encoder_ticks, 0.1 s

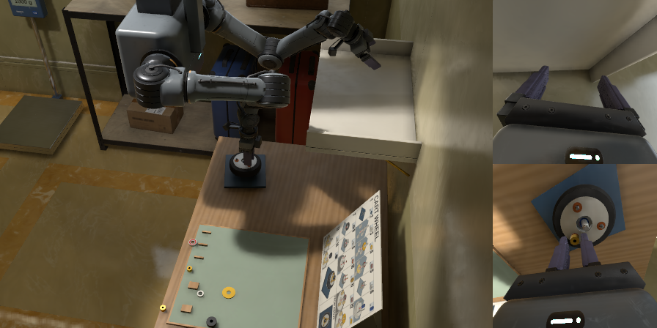R joints 87 -10 -131 106 -51 -14 -152, 257 29 97, 0 0 -100, 9 100 0, 25. L joints 46 12 -18 97 -27 -107 41, 662 243 462, 59 38 -71, -22 92 31, 94. Torso joints 618. Base. Camera 529 -1406 1459, -14 71 -69, 98 18 -2
3036,1933,554,3254,1469,1894,317,25,2570,2186,1842,3153,1735,825,2519,94,618,0,0,2048

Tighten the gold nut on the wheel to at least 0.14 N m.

3011,1941,558,3238,1459,1882,300,25,2570,2186,1842,3153,1735,825,2519,94,618,0,0,2048
